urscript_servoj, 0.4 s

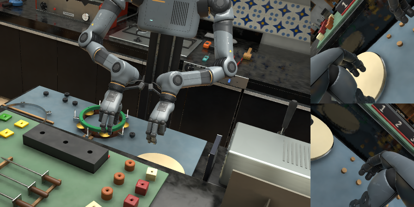R joints 21 29 -45 97 3 -72 65, 580 -134 108, -1 0 -100, 98 -19 -1, 56, tips 17 10 124, 27 83 125, 6 83 125, -13 40 67. L joints 24 21 -48 91 1 -63 41, 594 43 110, 8 9 -99, -96 27 -5, 56, tips 17 -11 123, 27 -83 125, 6 -83 125, -13 -40 67. Torso joints 938. Base. Camera 1632 66 815, -88 -4 -48, -12 98 14
servoj([0.3585, 0.5146, -0.7875, 1.6965, 0.0445, -1.2625, 1.1281]) # right
rq_move(107) # right
set_thumb([0.017, 0.010, 0.124]) # right
set_index([0.027, 0.083, 0.125]) # right
set_middle([0.006, 0.083, 0.125]) # right
set_ring([-0.013, 0.040, 0.067]) # right
servoj([0.4262, 0.3620, -0.8394, 1.5880, 0.0245, -1.0983, 0.7154]) # left
rq_move(107) # left
set_thumb([0.017, -0.011, 0.123]) # left
set_index([0.027, -0.083, 0.125]) # left
set_middle([0.006, -0.083, 0.125]) # left
set_ring([-0.013, -0.040, 0.067]) # left
set_torso([0.938])
set_base([0.000, 0.000, 0.0000])

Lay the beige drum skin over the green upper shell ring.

servoj([0.5302, 0.3004, -0.8225, 1.3962, -0.0266, -1.3147, 1.2765]) # right
set_thumb([0.017, 0.011, 0.123]) # right
set_index([0.027, 0.082, 0.125]) # right
set_middle([0.006, 0.084, 0.125]) # right
servoj([0.5652, 0.4138, -0.7772, 1.3721, 0.1883, -0.9868, 0.6119]) # left
rq_move(106) # left
set_thumb([0.017, -0.010, 0.124]) # left
set_index([0.026, -0.083, 0.125]) # left
set_ring([-0.013, -0.041, 0.066]) # left
set_base([0.000, 0.000, 0.0002])
